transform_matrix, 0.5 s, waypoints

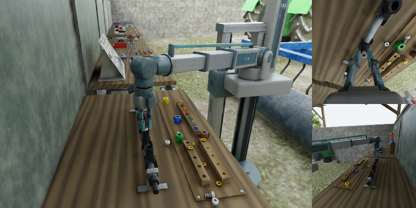R 504 -706 142, 0 0 -100, -50 87 0, 18. Camera 1237 -783 568, -90 15 -41, 16 99 -1
matrix: -0.866 -0.501 0.004 0.504 -0.501 0.866 -0.002 -0.706 -0.002 -0.004 -1.000 0.142; gripper: 0.018

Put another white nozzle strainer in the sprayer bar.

matrix: -0.866 -0.501 0.004 0.505 -0.501 0.866 -0.002 -0.705 -0.002 -0.004 -1.000 0.143; gripper: 0.031
